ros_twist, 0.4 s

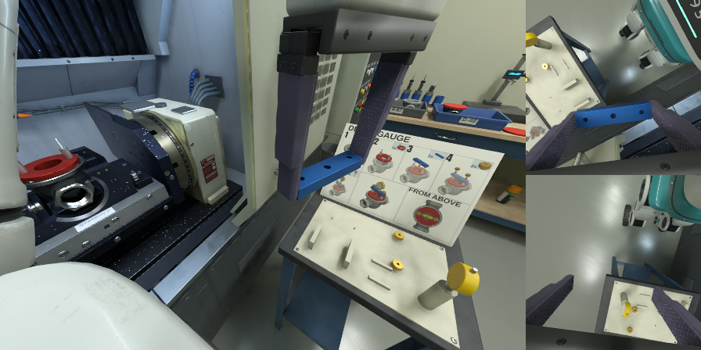R 311 -284 1266, 0 0 -100, 0 100 0, 128. L 339 71 1265, 0 1 -100, -90 43 0, 115. Base. Camera 144 45 1388, 68 42 -60, 52 -85 0

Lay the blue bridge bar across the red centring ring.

right_twist: {linear: {x: 0.000, y: 0.000, z: 0.000}, angular: {x: 0.00, y: 0.00, z: 0.00}}
right_gripper: {position: 0.128}
left_twist: {linear: {x: -0.001, y: 0.001, z: 0.000}, angular: {x: 0.00, y: 0.00, z: 0.00}}
left_gripper: {position: 0.106}
cmd_vel: {linear: {x: 0.049, y: 0.006}, angular: {z: 0.582}}
